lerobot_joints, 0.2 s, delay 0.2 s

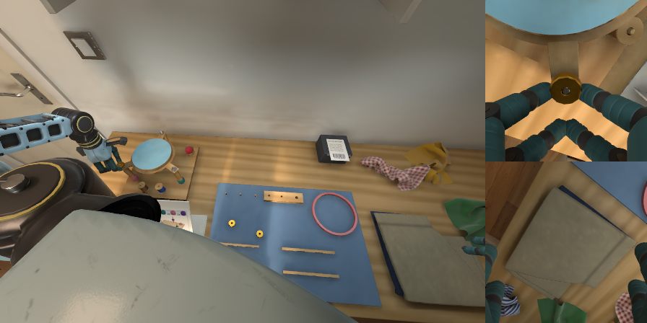R joints 86 94 -89 113 89 -86 -41, 377 -439 283, 0 0 -100, 50 87 0, 112, tips 19 -66 131, 19 66 131, -19 66 131, -19 -66 131. L joints 81 115 -115 97 85 -60 34, 192 620 139, -7 5 -100, -63 -78 0, 18, tips 18 16 130, 19 -18 130, -19 -5 130, -19 5 130. Torso joints 813. Base. Head 29 57. Camera 111 35 719, 47 26 -84, 48 -88 0
{"right_j1.pos": 85.7, "right_j2.pos": 94.0, "right_j3.pos": -89.1, "right_j4.pos": 112.8, "right_j5.pos": 89.1, "right_j6.pos": -86.5, "right_j7.pos": -41.4, "right_grip.pos": 100, "right_thumb_x.pos": 18.6, "right_thumb_y.pos": -65.9, "right_thumb_z.pos": 131.1, "right_index_x.pos": 18.6, "right_index_y.pos": 65.7, "right_index_z.pos": 131.2, "right_middle_x.pos": -18.6, "right_middle_y.pos": 65.7, "right_middle_z.pos": 131.2, "right_ring_x.pos": -18.6, "right_ring_y.pos": -65.7, "right_ring_z.pos": 131.2, "left_j1.pos": 81.0, "left_j2.pos": 115.4, "left_j3.pos": -114.5, "left_j4.pos": 96.8, "left_j5.pos": 85.2, "left_j6.pos": -59.9, "left_j7.pos": 34.1, "left_grip.pos": 16, "left_thumb_x.pos": 17.9, "left_thumb_y.pos": 16.4, "left_thumb_z.pos": 129.6, "left_index_x.pos": 18.6, "left_index_y.pos": -17.6, "left_index_z.pos": 129.9, "left_middle_x.pos": -18.6, "left_middle_y.pos": -5.0, "left_middle_z.pos": 129.8, "left_ring_x.pos": -18.6, "left_ring_y.pos": 5.1, "left_ring_z.pos": 129.6, "t1.pos": 812.7, "forward.pos": 0.0, "left.pos": 0.0, "turn_left.pos": 0.0, "pan.pos": 28.6, "tilt.pos": 57.3}

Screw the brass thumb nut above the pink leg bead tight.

{"right_j1.pos": 85.7, "right_j2.pos": 94.0, "right_j3.pos": -89.1, "right_j4.pos": 112.8, "right_j5.pos": 89.1, "right_j6.pos": -86.5, "right_j7.pos": -41.4, "right_grip.pos": 100, "right_thumb_x.pos": 18.6, "right_thumb_y.pos": -65.8, "right_thumb_z.pos": 131.2, "right_index_x.pos": 18.6, "right_index_y.pos": 65.7, "right_index_z.pos": 131.2, "right_middle_x.pos": -18.6, "right_middle_y.pos": 65.7, "right_middle_z.pos": 131.2, "right_ring_x.pos": -18.6, "right_ring_y.pos": -65.7, "right_ring_z.pos": 131.2, "left_j1.pos": 81.1, "left_j2.pos": 115.3, "left_j3.pos": -114.4, "left_j4.pos": 96.9, "left_j5.pos": 85.3, "left_j6.pos": -59.9, "left_j7.pos": 34.2, "left_grip.pos": 28, "left_thumb_x.pos": 18.3, "left_thumb_y.pos": 24.7, "left_thumb_z.pos": 129.8, "left_index_x.pos": 18.6, "left_index_y.pos": -26.3, "left_index_z.pos": 130.3, "left_middle_x.pos": -18.6, "left_middle_y.pos": -17.1, "left_middle_z.pos": 130.2, "left_ring_x.pos": -18.6, "left_ring_y.pos": 16.8, "left_ring_z.pos": 129.9, "t1.pos": 812.7, "forward.pos": 0.1, "left.pos": 0.0, "turn_left.pos": 0.0, "pan.pos": 28.6, "tilt.pos": 57.2}
